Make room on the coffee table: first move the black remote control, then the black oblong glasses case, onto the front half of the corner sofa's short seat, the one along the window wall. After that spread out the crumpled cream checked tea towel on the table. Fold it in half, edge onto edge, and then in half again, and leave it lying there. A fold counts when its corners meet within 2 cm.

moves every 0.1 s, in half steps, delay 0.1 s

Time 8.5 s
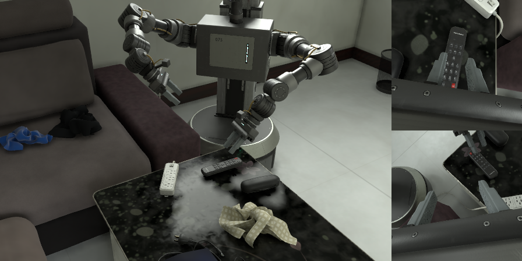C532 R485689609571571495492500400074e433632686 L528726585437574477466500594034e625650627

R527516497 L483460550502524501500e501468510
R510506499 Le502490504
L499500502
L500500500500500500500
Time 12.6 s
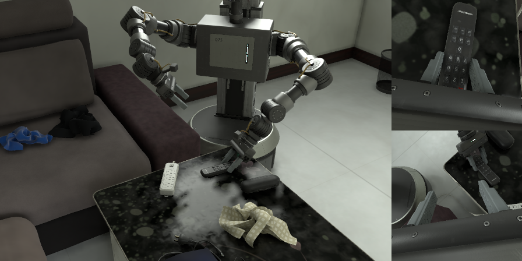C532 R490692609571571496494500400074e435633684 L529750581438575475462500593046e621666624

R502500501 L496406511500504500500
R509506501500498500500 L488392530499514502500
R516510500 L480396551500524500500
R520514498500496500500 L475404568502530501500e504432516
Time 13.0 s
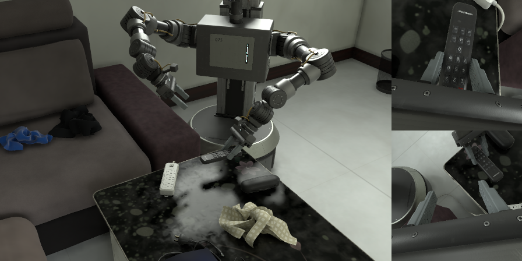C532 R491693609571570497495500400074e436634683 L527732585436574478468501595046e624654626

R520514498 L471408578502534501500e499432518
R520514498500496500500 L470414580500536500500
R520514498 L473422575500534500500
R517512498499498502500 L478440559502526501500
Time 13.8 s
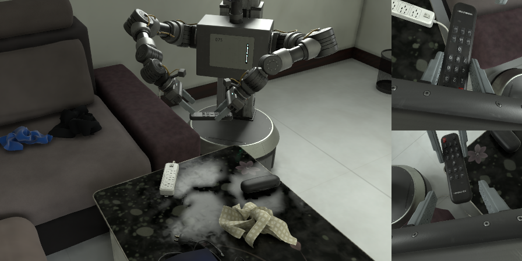C532 R497697608570571499498500400074e439635680 L519707608433574501501500600046e623638631

hold
hold
hold
R506506501
R512512500
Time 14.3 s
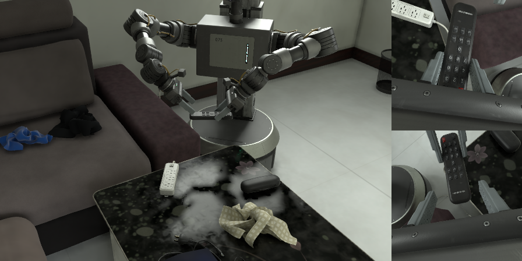C532 R497697608570571499498500400074e439635680 L519707607433574501501500600046e623638631

R522522501
R530532501 L500500500
R537538500
R535536499
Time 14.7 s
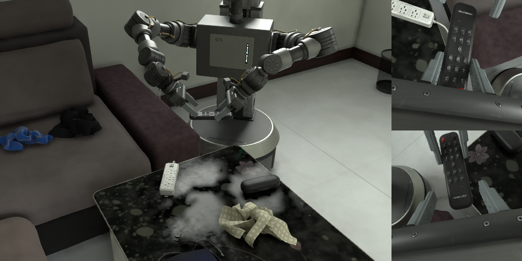C532 R502702608570571499498500400074e440638678 L519707607433574501501500600046e623638631

R528526500
R516518500
hold
hold
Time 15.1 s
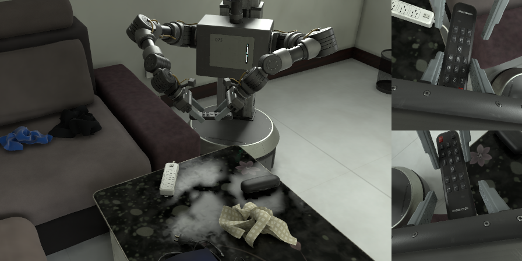C532 R506707608570571499498500400074e442640676 L519707607433574501501500600046e623638631

hold
R500500500500500500460
R500500500500500500460
R500500500500500500460
R499498502500500500466
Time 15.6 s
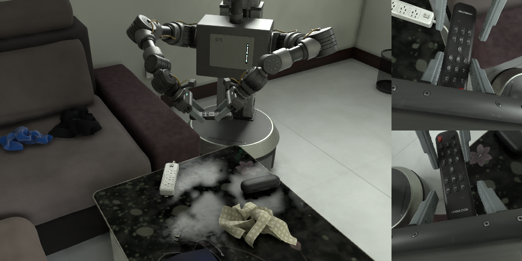C532 R506707608570571499498500400055e442640676 L519707607433574501501500600046e623638631

hold
hold
R502500501
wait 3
L500500500500498500525
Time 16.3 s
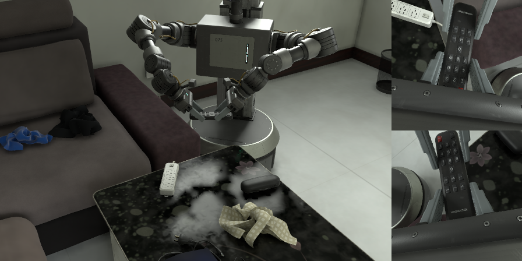C532 R507707608570571499498500400045e442640676 L519707608433574501502500600046e623638631

hold
L500500500500500500500
hold
hold
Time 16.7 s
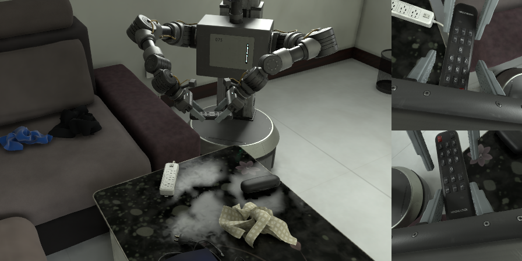C532 R507707608570571499498500400045e442640676 L519707607433574501501500600071e623638631

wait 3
R497494501 L509488501
R491488499 L522474499
R476478502498502499500 L545456494
R456472505498508499500 L563450487500498500506
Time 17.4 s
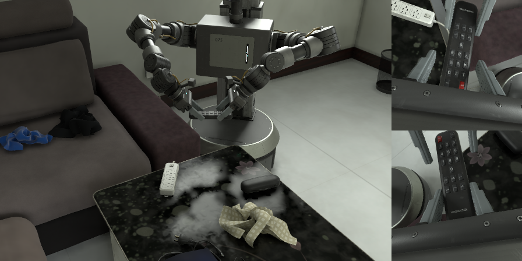C532 R504705608570571498498500400045e441639677 L524702607433574501501500600071e627636633

R425480510500518500500 L561470475500494500500
R401492512501526498500e425500554 L548500461500492500511
R386500513501530498500e414514561 L539524453500492500500
R384504517500532500500e420514563 L535530451500492500505
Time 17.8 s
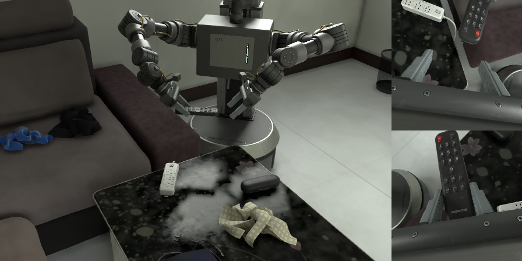C532 R489703610570570489484500401045e432637684 L533699601433574498497500600082e634635635

R384504517502532501500e428514565 L535530451500492500500
R385504515502532501500e436516563 L535530451500492500505
R384506514500532500500 L535530451500490500500
R384506517500532500500 L535530451500490500504
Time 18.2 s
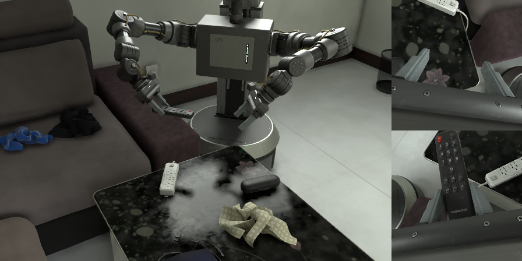C532 R462704613565571472460500409045e413642700 L541706590433574494491500600092e638641633

R384506517500530500500 L534530453500490500500
R385512515500530500500e458524554 L533530454500492500500
R387524516500528500500e460534549 L533534454500492500500
R392538516500526500500e465538545 L530532455498492499500
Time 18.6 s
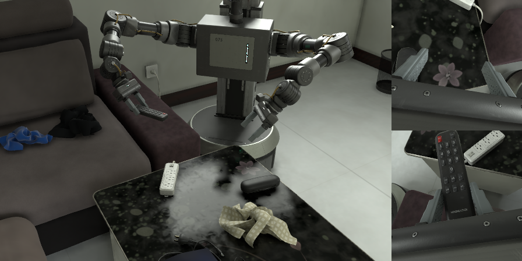C532 R439707616557571458441500419045e404646712 L548713580433574490485499599096e639645632

R394546515500524500500e471544534 L530534455498492499500
R395550514500522500500 L529532457500492500500
R397552515500522500500 L530532460500492500500
R397552515499522502500 L530532460500492500500
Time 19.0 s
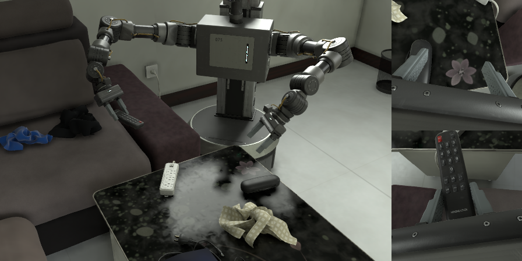C532 R417717619550571450429501430046e399655718 L554719571434574486479500598096e639650631

R396552516499522502500 L530534460500492500500
R397552515500522500500 L528534459500492500500
R397554515500524500500 L530534460500492500500
R397554515500522500500 L530532460498492499500
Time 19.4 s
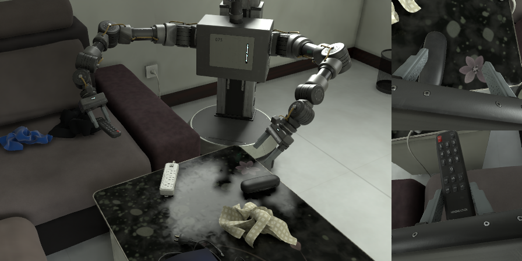C532 R396728623541571443419501442046e397662721 L560727563435574483474499597096e638656629

R399554516499522502500 L529530461498492499500
R407558514499520502500 L526528462500492500500
R427568511500516500500 L520524470
R452574507500510500500 L514516480
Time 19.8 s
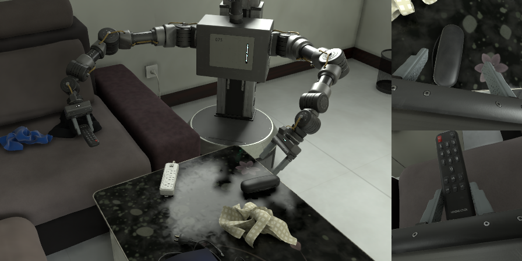C532 R377740625533571438412500453046e397671719 L566732555436574480469499595096e636661628

R477576503500506500500 L508508491499498502500
R492570502
R500554500
R500534500
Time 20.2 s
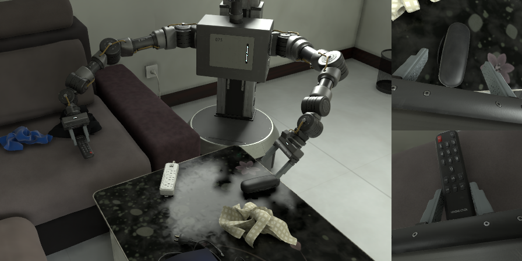C532 R374755626532571437410501456046e399681715 L567734554436574479469500595096e636662627

R500516500
hold
hold
hold
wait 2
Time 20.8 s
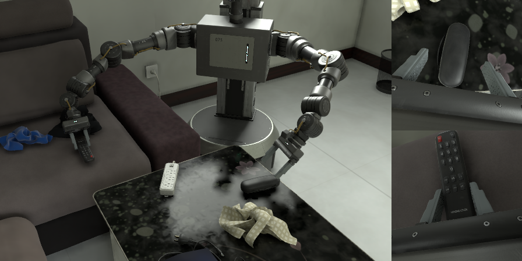C532 R374757626532571437410501456046e399683715 L567733554436574479469500595096e636662627

R500502500
R500508500
R503512499
R503512499
R500510500
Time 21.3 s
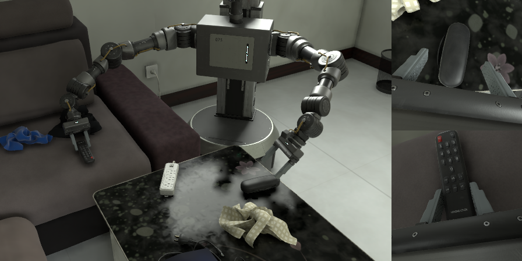C532 R374759626532571437410501456046e399684714 L567733554436574479469500595096e636662627

R499510502
R499512502
R500498500
hold
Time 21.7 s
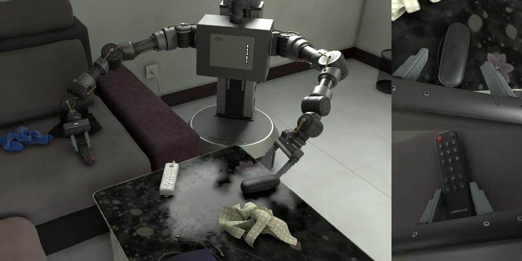C532 R374760626532571437410500456046e400685714 L567733554436574479469500595096e636662627

hold
hold
R499500502
hold
R499500502499500502521
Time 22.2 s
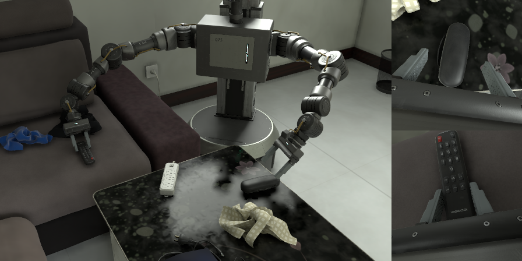C532 R374760626532571437410500456046e400685714 L567733554436574479469500595096e636662627

hold
hold
hold
hold
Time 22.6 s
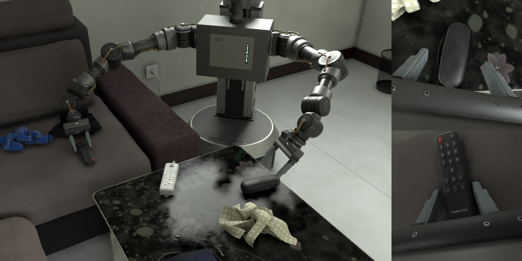C532 R374760626531571437410500456067e399685715 L567733554436574479469500595096e636662627

hold
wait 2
R500486500
R500468500
R499436502
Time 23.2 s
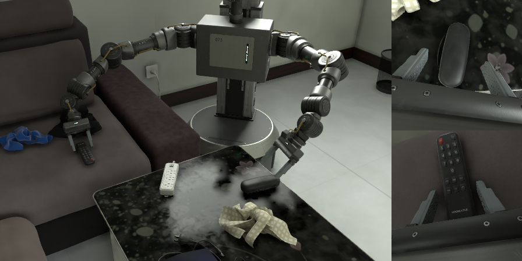C532 R374757626531571437410500456067e399683715 L567733554436574479469500595096e636662627

R498412503
R497396505
R501390505
R514390503501496498500 L500502500
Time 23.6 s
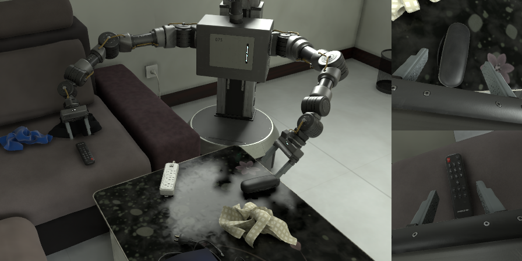C532 R374737627531571437410499456067e396670721 L567733554436574479469500595096e636662627

R532396497501490498507
R559410490500482500500 L497506501
R580426486500478500508 L496508500
R593434482500474500500 L496508500
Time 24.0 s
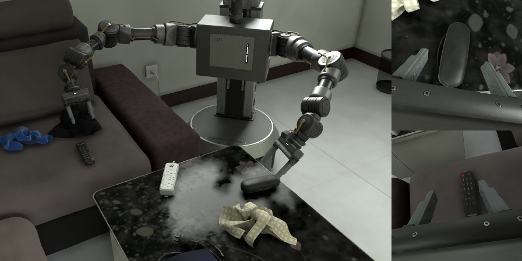C532 R384719625537571440415500447078e397658723 L566735554436574479469500595096e636663627

R596438481501472498506e513466482 L496508500
R598440482501472498500 L496508500
R598440482501472498505 L494510499
R598438482500474500500 L496508500
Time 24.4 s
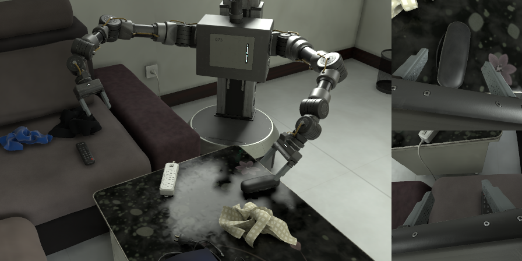C532 R404706622548571448427500432089e400651719 L565736554436574479469500595096e635664627

R597440484500474500505 L496510500
R597442484500472500500 L496510500
R598444482500472500500 L496510500
R602454483500472500500 L498512499
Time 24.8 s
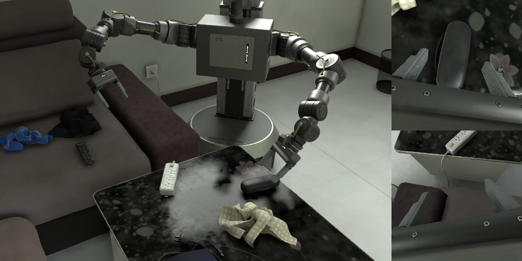C532 R424694618557571458441500419094e405643713 L564738554436574479469500595096e634666626

R607464483501470498500 L498516499
R611482483501468498500 L497522501
R614494482501468498503 L497526501
R613500484500468500500 L498526499
